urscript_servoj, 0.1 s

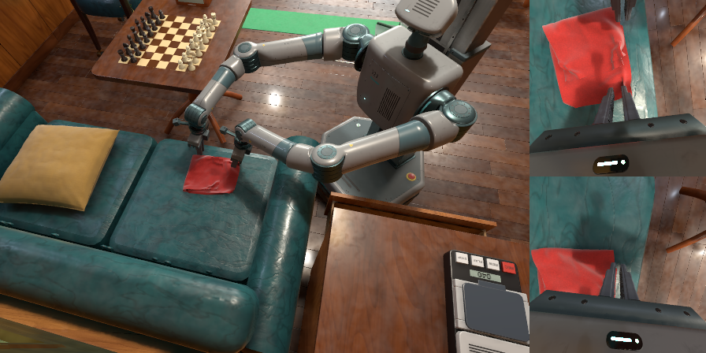R joints 81 37 -87 65 -106 82 75, 772 -372 487, 12 -12 -98, -71 -70 0, 10. L joints 88 -10 -103 64 83 -62 33, 672 -226 490, 22 -21 -95, -70 -72 0, 18. Torso joints 319. Camera 885 471 1604, -22 -44 -87, -85 52 -5
servoj([1.4112, 0.6438, -1.5134, 1.1424, -1.8451, 1.4343, 1.3110]) # right
rq_move(235) # right
servoj([1.5317, -0.1680, -1.8041, 1.1203, 1.4530, -1.0800, 0.5779]) # left
rq_move(220) # left
set_torso([0.319])

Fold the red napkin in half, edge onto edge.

servoj([1.4329, 0.6482, -1.5102, 1.1993, -1.8424, 1.4711, 1.3566]) # right
rq_move(225) # right
servoj([1.5483, -0.1674, -1.7790, 1.0551, 1.4689, -1.1106, 0.6540]) # left
